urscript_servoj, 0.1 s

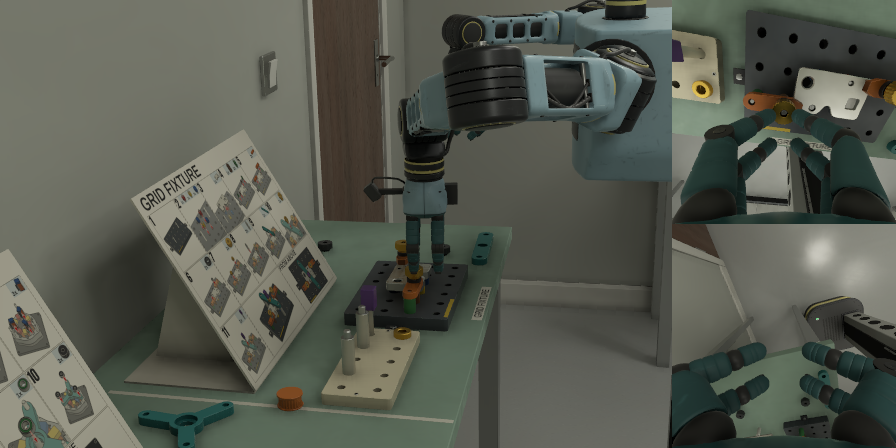R joints 95 92 -92 130 92 -92 -128, 349 -347 150, 0 0 -100, -97 25 0, 30, tips 19 -23 109, 19 23 109, -19 23 109, -19 -22 109. L joints 113 62 -125 136 -92 72 -10, 334 200 88, 0 -1 -100, 14 -99 1, 15, tips 18 15 131, 19 -16 131, -19 -16 131, -19 15 131. Torso joints 727. Base. Camera 89 1582 596, 26 -92 -30, -97 -25 -5
servoj([1.6626, 1.6041, -1.6063, 2.2615, 1.6055, -1.6117, -2.2270]) # right
rq_move(187) # right
set_thumb([0.019, -0.023, 0.109]) # right
set_index([0.019, 0.023, 0.109]) # right
set_middle([-0.019, 0.023, 0.109]) # right
set_ring([-0.019, -0.022, 0.109]) # right
servoj([1.9805, 1.0838, -2.1785, 2.3793, -1.6120, 1.2624, -0.1825]) # left
rq_move(220) # left
set_thumb([0.018, 0.015, 0.131]) # left
set_index([0.019, -0.016, 0.131]) # left
set_middle([-0.019, -0.016, 0.131]) # left
set_ring([-0.019, 0.015, 0.131]) # left
set_torso([0.727])
set_base([0.000, 0.000, 0.0000])

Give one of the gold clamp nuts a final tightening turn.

servoj([1.6629, 1.6021, -1.6059, 2.2599, 1.6063, -1.6124, -2.2267]) # right
set_index([0.019, 0.024, 0.109]) # right
set_middle([-0.019, 0.023, 0.108]) # right
servoj([1.9707, 1.0769, -2.1834, 2.3684, -1.6121, 1.2579, -0.2223]) # left
rq_move(255) # left
set_thumb([0.018, 0.011, 0.131]) # left
set_index([0.019, -0.012, 0.131]) # left
set_middle([-0.019, -0.011, 0.131]) # left
set_ring([-0.019, 0.009, 0.131]) # left
set_base([0.000, 0.000, 0.0001])
